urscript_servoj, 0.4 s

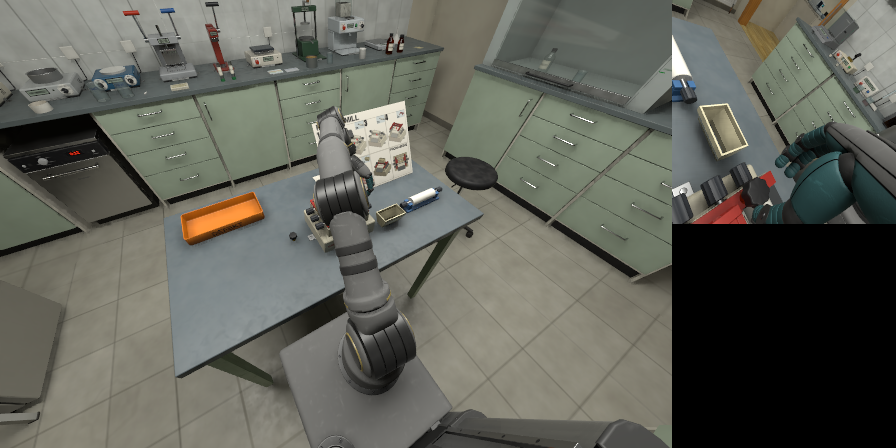R joints 5 44 -26 57 -10 107 130, 449 -215 167, 0 0 -100, -93 -36 0, 40, tips 13 13 105, 18 66 105, 3 66 105. Torso joints 513. Base. Head -29 50. Camera 7 120 641, 56 -32 -76, -49 -87 0
servoj([0.0896, 0.7637, -0.4522, 0.9945, -0.1789, 1.8723, 2.2619])
rq_move(129)
set_thumb([0.013, 0.013, 0.105])
set_index([0.018, 0.066, 0.105])
set_middle([0.003, 0.066, 0.105])
set_torso([0.513])
set_base([0.000, 0.000, 0.0000])
set_head([-0.5109, 0.8689])

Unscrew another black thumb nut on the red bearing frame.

servoj([0.0979, 0.7617, -0.4288, 1.0162, -0.1880, 1.8526, 2.2779])
set_middle([0.003, 0.066, 0.106])
set_base([0.000, 0.000, 0.0005])
set_head([-0.5096, 0.8678])
